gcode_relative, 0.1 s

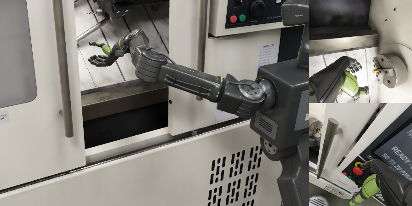R 294 29 823, 0 0 -100, 100 0 0, 96, tips 15 -12 123, 21 106 124, 4 106 125, -13 107 122, -28 104 102. L 671 498 467, 78 62 10, -14 3 99, 56, tips 15 -11 124, 21 -83 125, 4 -82 125, -13 -83 122, -27 -85 109. Camera -953 1103 1159, 77 -43 -47, -47 -88 3

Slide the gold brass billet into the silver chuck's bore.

T1 G91 G1 X0.1 Y0.3 Z0.0
T2 G91 G1 X-12.6 Y-3.6 Z-0.2 A0.0 B0.0 C0.0 S56.1
